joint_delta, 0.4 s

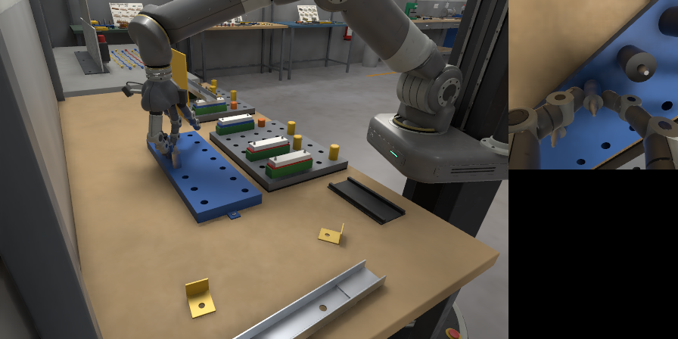R joints -14 49 -29 69 -3 81 75, 734 -32 927, -1 -4 -100, -37 -93 4, 16, tips 0 -21 175, 30 118 163, 0 18 177, -30 118 163. Torso joints 699. Base. Camera 614 757 1282, -12 -87 -48, -99 12 3

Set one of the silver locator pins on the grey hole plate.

R493465487514481529500485t500515494i500487509m500478491r500487508 B500500500
